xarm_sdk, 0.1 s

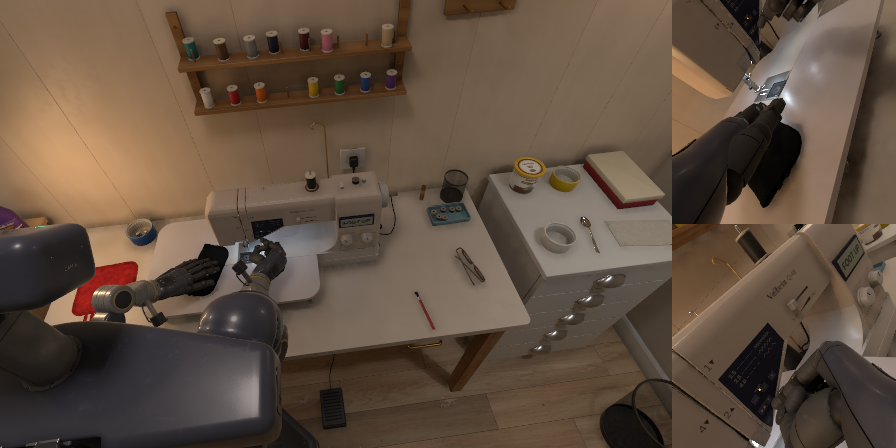R 487 -181 914, 90 35 -25, 36 -93 0, 0, tips 21 44 80, 17 48 125, 6 43 75, -10 40 66, -23 39 60. L 399 34 817, 15 -7 -99, -69 70 -16, 29, tips 56 -104 74, 27 -143 97, 4 -153 102, -18 -145 97, -39 -123 85. Base. Camera -173 -343 1749, 64 -5 -77, -12 -99 -4
right.set_servo_cartesian([487.2, -181.3, 913.7, 179.1, -75.8, 22.2])
right.set_gripper_position(0)
right.move_thumb(21.2, 44.3, 80.2)
right.move_index(17.2, 48.0, 124.6)
right.move_middle(6.2, 43.3, 74.6)
right.move_ring(-10.1, 39.9, 66.0)
right.move_little(-22.5, 38.7, 59.7)
left.set_servo_cartesian([398.9, 34.4, 817.4, -171.0, 2.9, -134.8])
left.set_gripper_position(260)
left.move_thumb(55.8, -104.0, 74.3)
left.move_index(26.9, -143.4, 96.7)
left.move_middle(4.2, -153.3, 101.9)
left.move_ring(-17.7, -144.9, 97.5)
left.move_little(-39.5, -122.8, 85.0)
base.move(0.0, 0.0, 0.0)

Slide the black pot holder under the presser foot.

right.set_servo_cartesian([487.1, -181.3, 913.7, 179.1, -75.8, 22.2])
right.move_thumb(21.2, 44.4, 80.2)
right.move_index(16.8, 48.3, 124.3)
right.move_middle(6.0, 43.3, 75.4)
right.move_ring(-10.2, 39.9, 65.9)
right.move_little(-22.5, 38.7, 59.6)
left.set_servo_cartesian([404.8, 50.3, 814.8, -171.0, 2.9, -137.3])
left.set_gripper_position(259)
left.move_thumb(55.8, -104.2, 74.3)
left.move_index(26.3, -142.9, 97.1)
left.move_middle(4.3, -153.3, 101.8)
left.move_ring(-18.4, -144.1, 97.5)
left.move_little(-39.4, -122.7, 85.2)
base.move(0.2, -0.1, 0.0)
